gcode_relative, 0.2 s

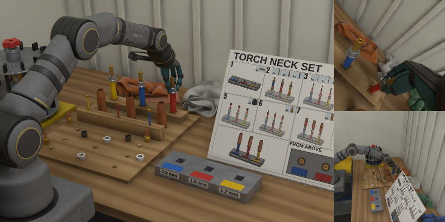R 685 -7 115, 0 0 -100, 100 -1 0, 15, tips 12 27 106, 18 54 106, 3 54 106. Base. Camera -610 -789 792, 76 47 -45, 51 -86 -5

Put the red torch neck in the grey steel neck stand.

G91 G1 X0.0 Y-0.2 Z8.4 A0.0 B0.0 C0.0 S0.4
